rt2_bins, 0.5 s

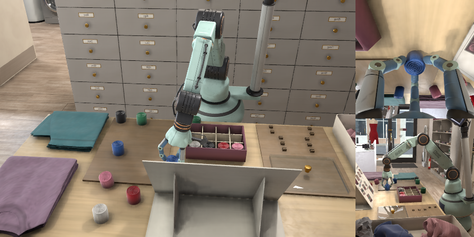R 507 -141 59, -1 -22 -98, 87 -49 10, 42, tips 0 -29 146, 25 14 146, -25 15 146. Base. Camera 1454 -8 822, -85 -10 -52, -11 99 -1

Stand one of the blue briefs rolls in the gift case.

0 114 152 179 136 127 128 207 128 128 128 128 128 128 128 128 128 128 128 128
